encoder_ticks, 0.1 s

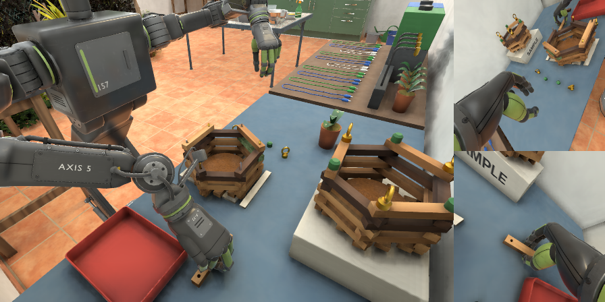R joints 96 40 -116 93 57 -49 70, 587 -196 15, -1 -1 -100, 100 1 -1, 14, tips 15 31 124, 23 60 125, 6 60 125, -10 42 56, -22 42 51. L joints 112 86 -94 117 102 -69 -2, 404 329 201, -1 -1 -100, -83 56 0, 34, tips 15 -22 124, 23 -71 125, 6 -71 125, -10 -40 66, -22 -39 59. Torso joints 392. Base. Camera 758 -377 482, -46 64 -62, 83 56 -3
3143,2504,733,3100,2694,1485,2844,14,15,31,124,23,60,125,6,60,125,-10,42,56,-22,42,51,3325,3029,984,3378,3213,1263,2024,34,15,-22,124,23,-71,125,6,-71,125,-10,-40,66,-22,-39,59,392,0,0,2048

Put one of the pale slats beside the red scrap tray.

3142,2504,732,3099,2694,1486,2843,13,15,31,124,23,60,125,6,61,125,-10,42,56,-21,42,51,3320,3010,984,3409,3154,1274,2139,34,15,-22,124,23,-72,125,6,-72,125,-10,-40,65,-21,-39,59,392,0,0,2048
